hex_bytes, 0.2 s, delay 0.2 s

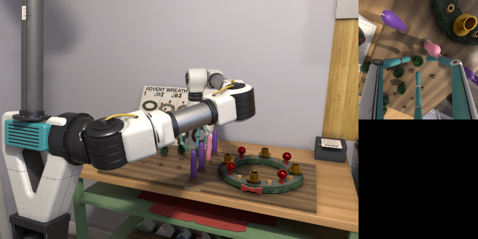R 62 450 1242, -1 100 0, -32 0 -95, 51, tips 0 -32 199, 27 15 199, -27 16 199. Base. Camera 1371, 0 25 97, 100 1 0

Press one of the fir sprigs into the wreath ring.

8087FE80B800800800B58800800800800800800800800800800800800
